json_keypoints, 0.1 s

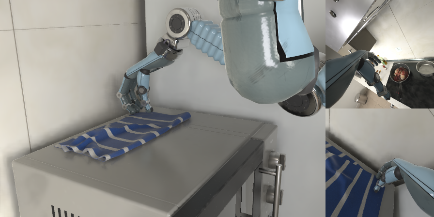R 363 -771 1298, -12 12 -98, 66 -73 -17, 32, tips 16 65 127, 25 113 127, 6 113 127, -11 114 122, -28 117 106. L 514 -19 1519, 0 0 -100, -100 0 0, 108, tips 16 -23 126, 25 -155 127, 7 -155 127, -11 -156 122, -28 -156 103. Camera 485 45 1523, -21 -94 -27, -98 22 -2
{"right": {"points": [377.7, -785.5, 1416.1, 345.9, -751.6, 1302.5, 380.2, -789.8, 1293.4], "thumb": [16.0, 64.7, 126.9], "index": [24.7, 113.3, 127.2], "middle": [6.4, 113.4, 127.3], "ring": [-11.2, 114.0, 122.3], "little": [-27.9, 116.8, 105.9]}, "left": {"points": [514.5, -19.2, 1639.3, 450.4, -19.3, 1519.4, 578.4, -19.1, 1519.3], "thumb": [16.1, -22.9, 126.4], "index": [24.9, -155.2, 127.3], "middle": [6.5, -155.1, 127.3], "ring": [-11.4, -155.8, 122.5], "little": [-28.0, -155.7, 103.1]}}

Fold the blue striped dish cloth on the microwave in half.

{"right": {"points": [377.6, -784.9, 1412.9, 345.7, -751.1, 1299.2, 380.2, -789.4, 1290.2], "thumb": [16.1, 64.6, 126.9], "index": [24.7, 113.3, 127.7], "middle": [6.4, 113.6, 127.4], "ring": [-11.1, 114.2, 122.3], "little": [-27.8, 117.2, 106.6]}}
